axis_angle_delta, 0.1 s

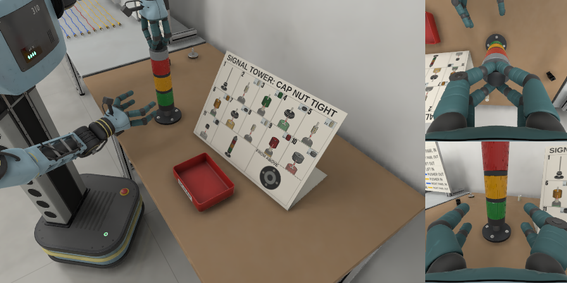R 386 14 124, 47 88 0, 88 -47 0, 84, tips 19 -49 132, 19 51 131, -19 52 131, -19 -52 131. L 437 109 291, 0 0 -100, -69 73 0, 0, tips 20 6 129, 19 -8 129, -19 -7 129, -19 7 129. Base. Camera 724 -710 691, -10 71 -70, 99 14 0

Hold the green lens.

right position: 1.0 2.0 -1.1; gripper: 7.7; thumb: 0.0 0.3 -0.1; index: 0.0 -0.5 0.0; middle: 0.0 -0.5 0.0; ring: 0.0 0.5 0.0
left position: -0.1 0.0 0.1; rotation: 0.00 0.00 1.00 31.1; thumb: -0.1 -0.9 -0.4; index: 0.0 1.7 -0.9; middle: 0.0 1.6 -0.9; ring: 0.0 -1.7 -0.9
base: 0.0 0.0 0.0
